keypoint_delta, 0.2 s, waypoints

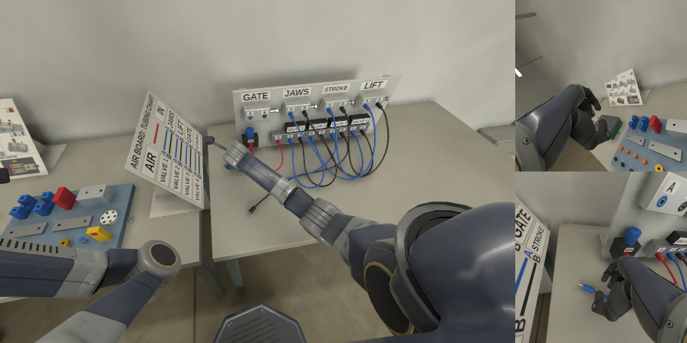R -107 618 563, -35 93 13, 35 0 94, 10, tips 17 29 107, 18 65 107, 7 43 74, -10 40 66, -22 39 60. L -548 306 198, -47 82 33, 67 57 -47, 9, tips 17 -30 106, 18 -65 108, 7 -43 74, -10 -40 66, -21 -39 59. Base. Head -20 50. Camera 1514, 0 77 64, 100 0 0

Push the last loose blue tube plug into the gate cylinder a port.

R491525504499500498503500506t500498500i500501501m500500500r500500499l500500500 L500500500497497502503503498t500501499i500501500m500500500r500500500l500500500 B500500500
